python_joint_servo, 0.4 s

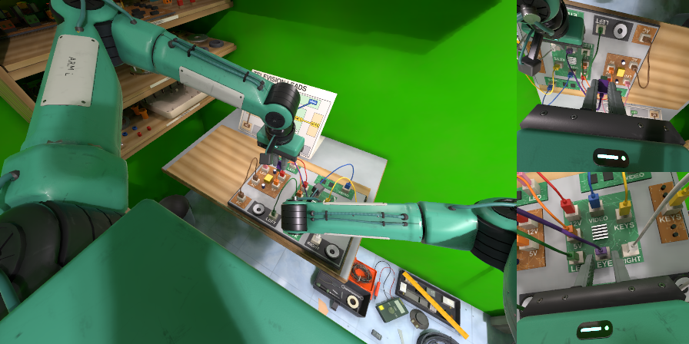R joints 77 1 -115 102 35 -84 -63, 505 93 71, 61 -1 -79, -1 -100 1, 30. L joints 114 47 -119 126 87 -70 75, 494 204 264, 17 0 -99, 2 100 0, 17. Torso joints 757. Base. Head 32 50. Camera 121 43 704, 54 34 -77, 53 -85 0
right.servo_j([1.342, 0.017, -2.009, 1.773, 0.615, -1.462, -1.108])
right.gripper.move(0.030)
left.servo_j([1.991, 0.827, -2.081, 2.194, 1.518, -1.213, 1.316])
left.gripper.move(0.017)
torso.move(0.757)
base.move(0.000, 0.000, 0.000)
head.move(0.560, 0.869)

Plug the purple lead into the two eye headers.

right.servo_j([1.375, 0.021, -1.977, 1.836, 0.648, -1.514, -1.101])
left.gripper.move(0.000)
base.move(0.000, 0.000, -0.001)
head.move(0.560, 0.867)
